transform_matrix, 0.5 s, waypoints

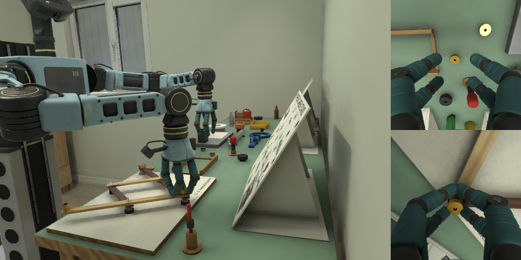R 550 -204 43, 0 0 -100, -74 67 0, 0, tips 19 -4 130, 19 6 131, -19 14 130, -19 -16 130. L 537 262 90, -1 0 -100, 21 98 0, 36, tips 19 26 131, 19 -26 131, -19 -26 131, -19 26 131. Base. Camera 743 -839 326, -22 96 -20, 98 21 -5
right matrix: -0.671 -0.742 -0.002 0.550 -0.742 0.671 0.003 -0.204 -0.001 0.003 -1.000 0.043; gripper: 0.000; thumb: 0.019 -0.004 0.130; index: 0.019 0.006 0.131; middle: -0.019 0.014 0.130; ring: -0.019 -0.016 0.130
left matrix: -0.977 0.213 -0.007 0.537 0.213 0.977 -0.002 0.262 0.006 -0.003 -1.000 0.090; gripper: 0.036; thumb: 0.019 0.026 0.131; index: 0.019 -0.026 0.131; middle: -0.019 -0.026 0.131; ring: -0.019 0.026 0.131
base: 0.000 0.000 0.000

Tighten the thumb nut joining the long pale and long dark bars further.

right matrix: -0.925 -0.381 -0.006 0.542 -0.381 0.925 0.004 -0.200 0.004 0.006 -1.000 0.043; thumb: 0.019 0.007 0.124; index: 0.019 -0.012 0.121; middle: -0.019 -0.002 0.123; ring: -0.019 0.002 0.123
left matrix: -0.974 0.226 -0.005 0.536 0.226 0.974 -0.006 0.261 0.004 -0.007 -1.000 0.091; index: 0.019 -0.025 0.131; middle: -0.019 -0.025 0.131; ring: -0.019 0.027 0.131
base: -0.001 0.000 -0.001
